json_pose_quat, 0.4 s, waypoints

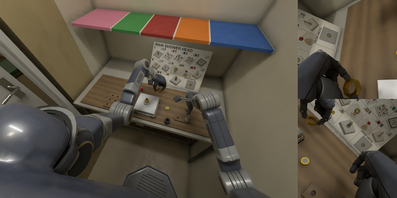R 521 -29 143, 0 -1 -100, 97 25 0, 32, tips 16 14 108, 16 79 109, 6 44 74, -10 40 66, -21 39 60. L 641 173 77, 0 0 -100, -55 83 0, 20, tips 15 -21 124, 15 -68 125, 6 -45 62, -11 -43 56, -22 -42 51. Camera 104 29 689, 56 24 -80, 39 -92 0
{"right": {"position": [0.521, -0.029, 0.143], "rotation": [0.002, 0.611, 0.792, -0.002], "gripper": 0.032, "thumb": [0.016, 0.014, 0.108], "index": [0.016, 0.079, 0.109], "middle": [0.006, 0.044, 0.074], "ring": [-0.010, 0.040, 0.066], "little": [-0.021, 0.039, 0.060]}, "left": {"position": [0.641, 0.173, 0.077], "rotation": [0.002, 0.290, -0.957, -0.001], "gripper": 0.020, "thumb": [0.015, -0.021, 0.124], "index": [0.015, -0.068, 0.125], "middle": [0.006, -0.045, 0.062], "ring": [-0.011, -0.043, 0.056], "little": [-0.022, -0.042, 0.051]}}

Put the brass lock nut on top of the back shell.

{"right": {"thumb": [0.015, 0.014, 0.108], "index": [0.016, 0.080, 0.109], "middle": [0.006, 0.043, 0.074], "ring": [-0.010, 0.040, 0.065]}, "left": {"position": [0.616, 0.182, 0.109], "rotation": [0.001, 0.361, -0.933, -0.001], "gripper": 0.005, "thumb": [0.016, -0.031, 0.122], "index": [0.016, -0.057, 0.122], "middle": [0.007, -0.045, 0.063], "little": [-0.021, -0.042, 0.051]}}
